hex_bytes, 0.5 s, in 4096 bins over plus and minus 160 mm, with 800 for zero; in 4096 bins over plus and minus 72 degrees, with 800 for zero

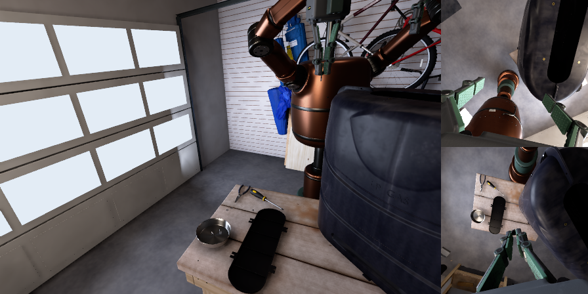R 292 51 658, 0 100 0, 100 0 1, 11. L 696 -15 783, 0 100 0, -98 0 -19, 138. Camera 1656, -4 38 92, 100 10 0

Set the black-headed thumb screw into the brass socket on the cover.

7CA94778E8028097FFF2F8027F9800800800800001
